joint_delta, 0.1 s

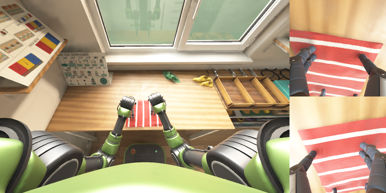R joints -25 -1 115 -16 -82 -155, 457 -71 801, -7 0 -100, -100 4 7, 110, tips 0 -64 145, 12 63 146, -12 62 146. L joints -22 -7 122 -14 -81 -159, 429 104 801, -8 0 -100, 100 3 -8, 110, tips 0 64 145, 12 -63 147, -12 -63 147. Torso joints 558. Base. Head 0 58. Camera 100 0 1549, 53 0 -85, 0 -100 0

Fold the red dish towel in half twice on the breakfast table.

R515529468508507488499t500500501i500500500m500500500 L514530467508504488501t500500500i500500500m500500500 B500500500
